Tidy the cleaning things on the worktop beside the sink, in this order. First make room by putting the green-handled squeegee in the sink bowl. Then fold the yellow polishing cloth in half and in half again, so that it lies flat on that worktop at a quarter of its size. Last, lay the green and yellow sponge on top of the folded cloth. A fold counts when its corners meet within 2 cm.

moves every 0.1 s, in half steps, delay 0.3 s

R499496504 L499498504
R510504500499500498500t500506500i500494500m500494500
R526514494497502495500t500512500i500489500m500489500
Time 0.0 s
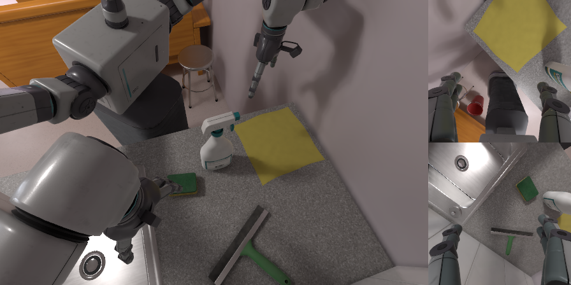C562 R472607264500600500547500588126t500425646i512574647m488574647e382567289 L538622371500600500453500412126t500575645i512426647m488426647e528579464

R548530487496504493500t500511500i500489500m500489500
R568540481495506488500t500510499i500490499m500490499
R580550476495508486500t500507500i500489500m500489500
R584550475493508486500t500506500i500489500m500489500
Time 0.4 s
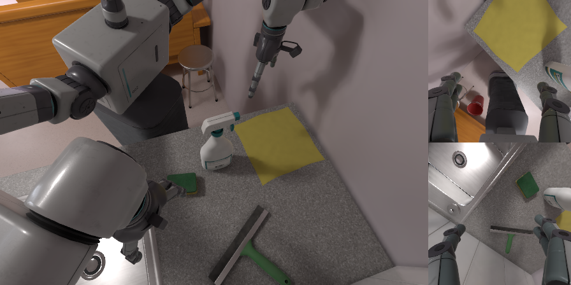C562 R477610262503600498548500588111t500435646i512564647m488564647e385567289 L538622371500600500453500412126t500575645i512426647m488426647e528579464

R584552475493508486500t500505500i500488500m500488500
R586552477494508484500t500506500i500489500m500489500e565522485
R586552475494508484500t500507500i500489500m500489500e563538476
R585552473492508484500t500508500i500488500m500488500e564540480
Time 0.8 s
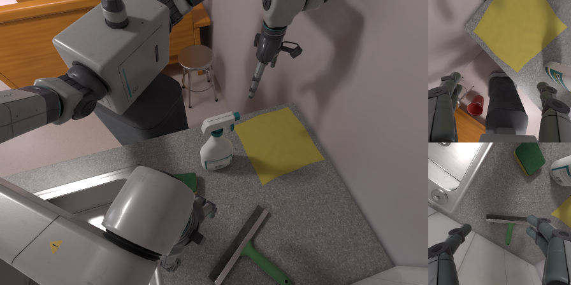C562 R495622256511599494553499585091t500443646i512551647m488551647e397568287 L538623371500600500453500412126t500575645i512426647m488426647e528579464

R585552473492508484500t500509500i500488500m500488500e566542483
R587552473492508484500t500509500i500495500m500495500e569546486
R584552475494506484500t500509500i500495500m500495500e568546490
R582560476494506484500t500509500i500497500m500497500e570554490
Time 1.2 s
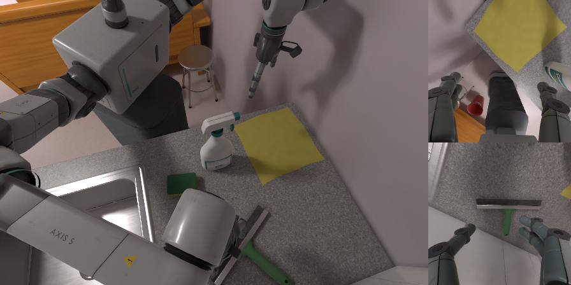C562 R513633250520597489558497582068t500452646i512537647m488537647e410575283 L538623371500600500453500412126t500575645i512426647m488426647e528579464

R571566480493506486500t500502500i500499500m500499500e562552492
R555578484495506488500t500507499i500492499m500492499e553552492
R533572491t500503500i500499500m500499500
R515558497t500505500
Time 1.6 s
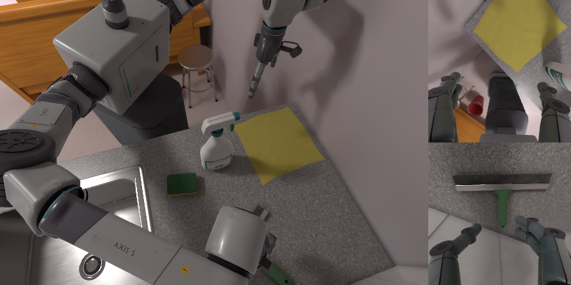C562 R530646245529594484561495579055t500461646i512533647m488533647e422585281 L538622371500600500453500412126t500575645i512426647m488426647e528579464

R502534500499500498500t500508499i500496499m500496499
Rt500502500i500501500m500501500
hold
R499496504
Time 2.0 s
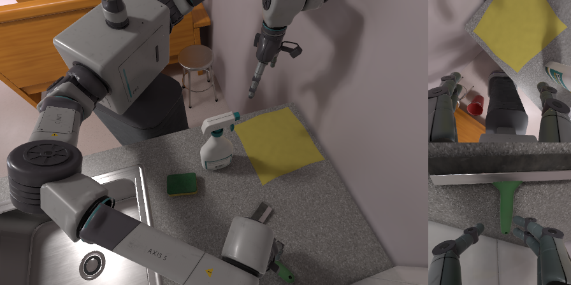C562 R535658243531593483562494578049t500466646i512531647m488531647e426589280 L538623371500600500453500412126t500575645i512426647m488426647e528579464

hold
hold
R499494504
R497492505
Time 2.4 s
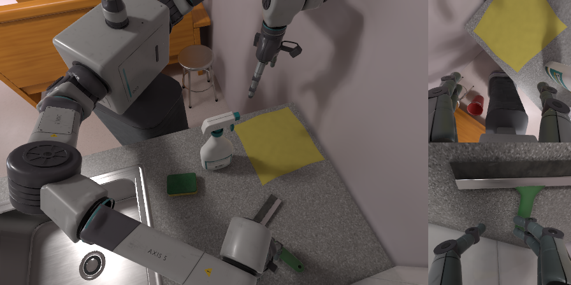C562 R535659243532593482562494578047t500467646i512531647m488531647e426590280 L538622371500600500453500412126t500575645i512426647m488426647e528579464

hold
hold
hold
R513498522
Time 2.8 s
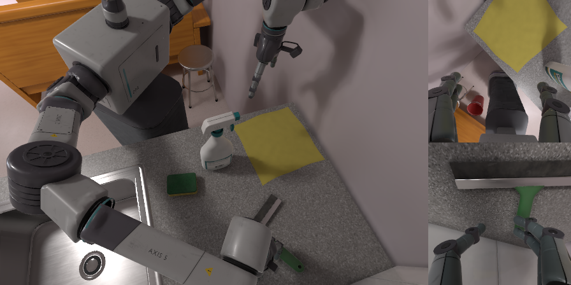C562 R534659243532593482562494578047t500467646i512531647m488531647e425590280 L538622371500600500453500412126t500575645i512426647m488426647e528579464

R530502540500502500500
R542510555
R542518555498502500500e546522513
R530526540498502500500e534528506
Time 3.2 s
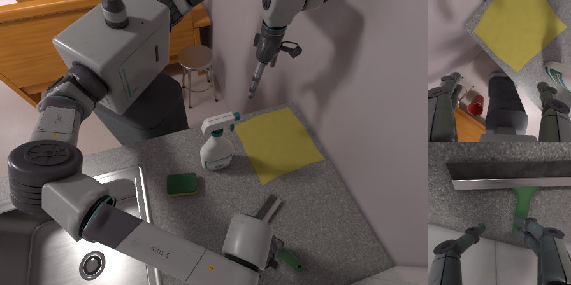C562 R536659246532593482562494578047t500467646i512531647m488531647e426590281 L538622371500600500453500412126t500575645i512426647m488426647e528579464

R508532516e521528499
R498524501
hold
hold
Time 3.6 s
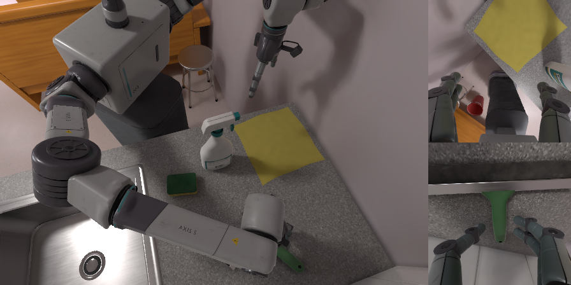C562 R544664254531593481563495577047t500467646i512532647m488532647e433591283 L538623371500600500453500412126t500575645i512426647m488426647e528578464

hold
hold
R497502503
R497506503
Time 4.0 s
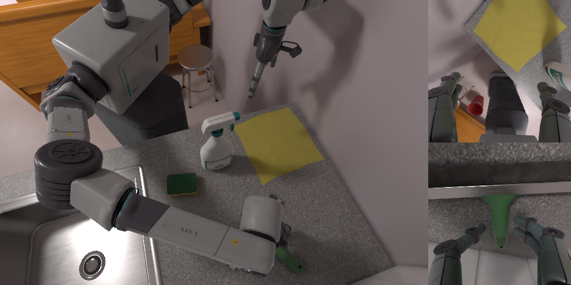C562 R544666254531593481563494577047t500467646i512532647m488532647e433593283 L538622371500600500453500412126t500575645i512426647m488426647e528578464

R497510503502500500500
R497508503
R497508503
R498508501
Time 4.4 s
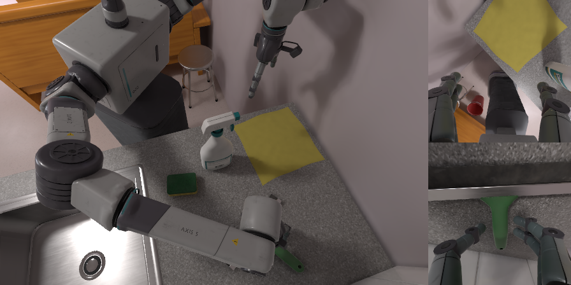C562 R543668254531593482563494577047t500467646i512532647m488532647e434593282 L538622371500600500453500412126t500575645i512426647m488426647e528578464

R498508501
R498496501
hold
R500496502
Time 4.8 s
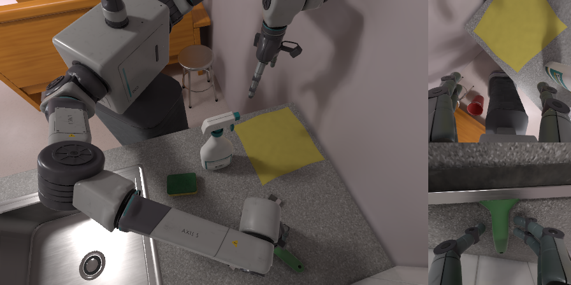C562 R543669254531593482563494577047t500467645i512532647m488532647e434594282 L538622371500600500453500412126t500575645i512426647m488426647e528578464

hold
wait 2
Rt500503500i500497500m500497500
Rt500505500i500495500m500495500
Rt500505500
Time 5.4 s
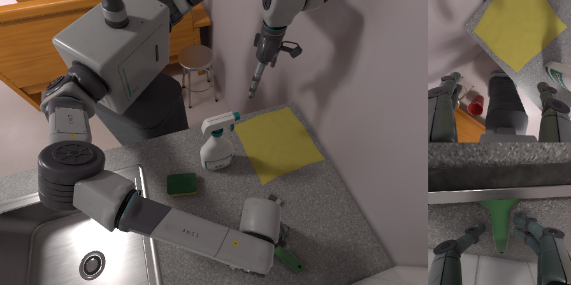C562 R543669254531593482563494577047t500467646i512532647m488532647e434594282 L538622371500600500453500412126t500575645i512426647m488426647e528578464

Rt500505500i500495500m500495500
Rt500505500i500495500m500495500
Rt500505500i500495500m500495500
Rt500505500i500495500m500495500
Rt500505500i500495500m500495500
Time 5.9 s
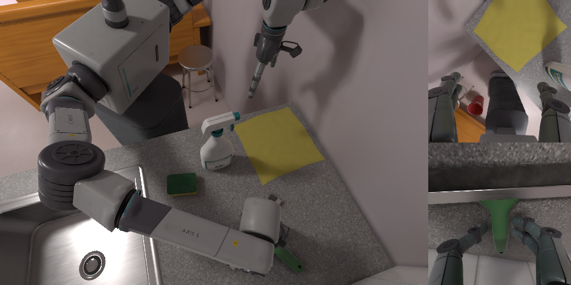C562 R544669254531593482563494577036t500473646i512527647m488526647e434594282 L538622371500600500453500412126t500575645i512426647m488426647e528578464

Rt500505500i500495500m500495500
Rt500501500i500495500m500499500
Ri500498500
Rt500512496i500492498m500491497
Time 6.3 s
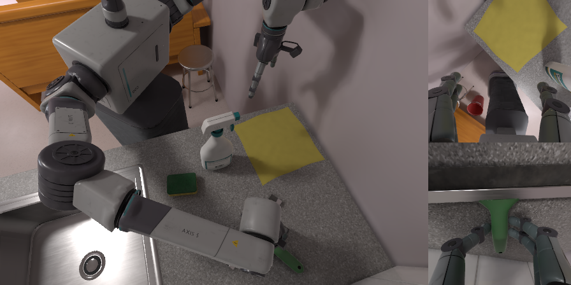C562 R544669254531593482563494577026t500478646i512521647m488521647e434594282 L538622371500600500453500412126t500575645i512426647m488426647e528578464

Rt500522491i500485495m500483494
Rt500528487i500479492m500478492
Ri500479491m500478491
Ri500478491m500477491
hold
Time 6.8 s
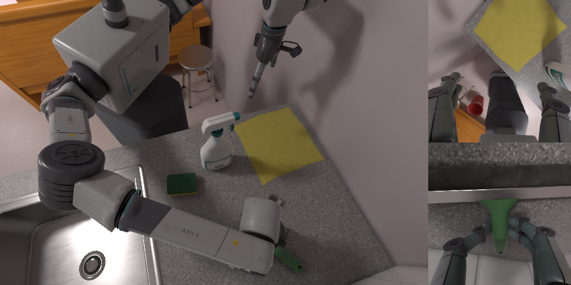C562 R544669254531593482563494577023t500481645i512521647m488521647e434594282 L538622371500600500453500412126t500575645i512426647m488426647e528578464

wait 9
R498474501
R498452501
R500434502
R497434503
R497454503
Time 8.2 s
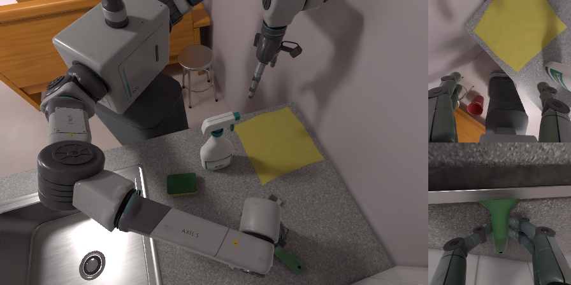C562 R543667254531593482563494577022t500481645i512520647m488520647e433592283 L538623371500600500453500412126t500575645i512426647m488426647e528578464

hold
hold
hold
R483482502
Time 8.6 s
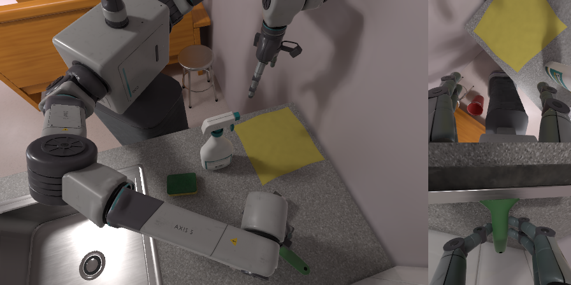C562 R543657254531593482563494577022t500481645i512520647m488520647e432589284 L538622371500600500453500412126t500575645i512426647m488426647e528578464

R462468503498504500500
R430468500494508499500e440476484
R403484500492510500500
R388498496494512501500
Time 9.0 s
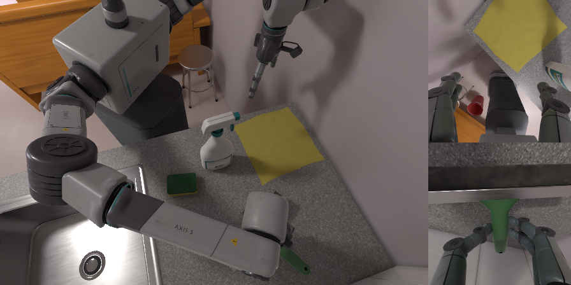C562 R542655254531593482563494577022t500481645i512520647m488520647e429587283 L539623371500600500453500412126t500575645i512426647m488426647e528578464

R385502497494514501500
R384504497494516501500e407492486
R386502495492516500500e408500488
R383502493492520500500e407506492
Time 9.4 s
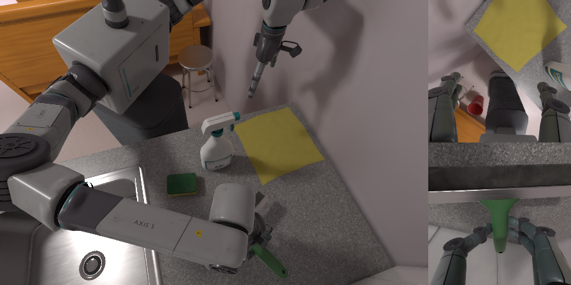C562 R522653253530592475569497572022t500481645i512520647m488520647e409581279 L538622371500600500453500412126t500575645i512426647m488426647e528578464

R386502494492522500500e413512496
R383504491492526500500
R385502489492530500500
R383502489492534498500
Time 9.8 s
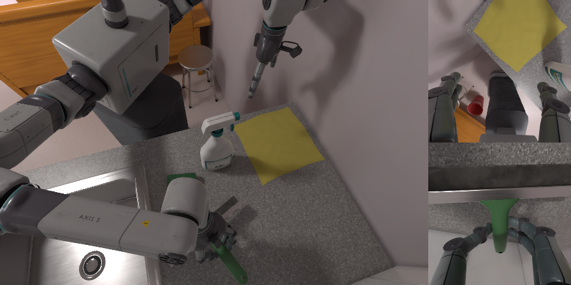C562 R499654251528590466577500563022t500481645i512520647m488520647e387583277 L538622371500600500453500412126t500575645i512426647m488426647e528579464

R388502488492534498500
R402500489494530499500e427576497
R418498491494526499500e444560503
R426498493494524499500e456502520
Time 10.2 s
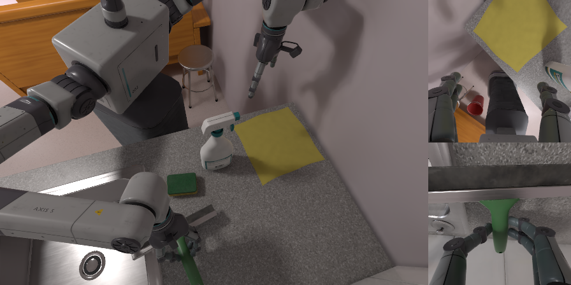C562 R476656249522587456589501546022t500481645i512520647m488520647e367592277 L538622371500600500453500412126t500575645i512426647m488426647e528578464

R413496494496526501500e452442544
R396494496498526500500e444426563
R385494499500526498500
R383492501505522497500
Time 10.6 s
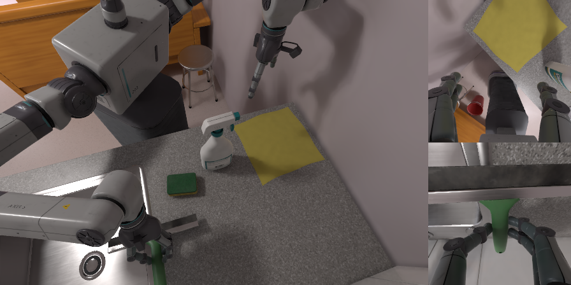C562 R460657246516585449595500530022t500481645i512520647m488520647e355595282 L538623371500600500453500412126t500575645i512426647m488426647e528579464

R386490506509516498500
R387488508511512498500
R388486514515508497500
R389486519517502498500e433508591
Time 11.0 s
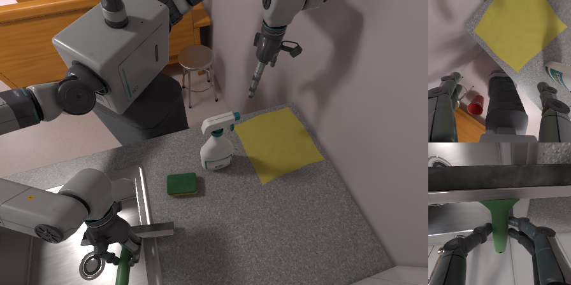C562 R437656246509585448599498514022t500481645i512520647m488520647e340582300 L538622371500600500453500412126t500575645i512426647m488426647e528579464

R391502519517500498500e429548576
R395526518517500498500e431580558
R418558515515500499500e453572534
R444584509510500500500e478542513
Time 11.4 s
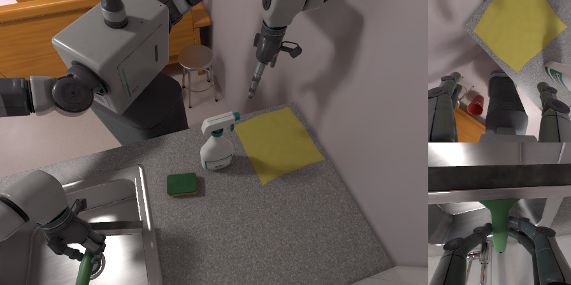C562 R414654249508590457599495509022t500481645i512520647m488520647e325584320 L538622371500600500453500412126t500575645i512426647m488426647e528579464

R473600508e501514488
R490608506e509508469
R497608503e515510456
R498610501e517516446
